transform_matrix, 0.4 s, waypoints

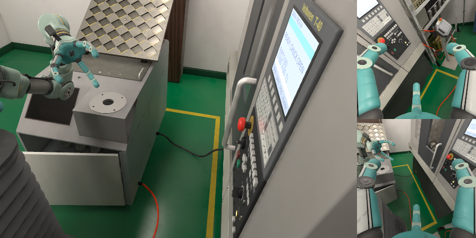R 323 -38 1431, 38 88 -29, 78 -47 -40, 142, tips 0 -82 147, 71 41 147, -71 41 147. L 287 337 1302, 71 -64 -28, -67 -74 1, 126, tips 0 71 147, 61 -35 147, -61 -35 147. Camera 655 -252 1677, -9 76 -64, 98 17 7
right matrix: 0.491 0.784 0.381 0.323 0.076 -0.474 0.877 -0.038 0.868 -0.401 -0.293 1.431; gripper: 0.142; thumb: 0.000 -0.082 0.147; index: 0.071 0.041 0.147; middle: -0.071 0.041 0.147
left matrix: 0.217 -0.668 0.712 0.287 -0.180 -0.744 -0.643 0.337 0.959 0.011 -0.282 1.302; gripper: 0.126; thumb: 0.000 0.071 0.147; index: 0.061 -0.035 0.147; middle: -0.061 -0.035 0.147

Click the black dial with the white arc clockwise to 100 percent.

right matrix: 0.490 0.784 0.381 0.324 0.076 -0.474 0.877 -0.037 0.868 -0.401 -0.292 1.431
left matrix: 0.414 -0.723 0.553 0.350 -0.286 -0.680 -0.675 0.334 0.864 0.121 -0.488 1.344; gripper: 0.100; thumb: 0.000 0.062 0.147; index: 0.047 -0.028 0.147; middle: -0.047 -0.028 0.147
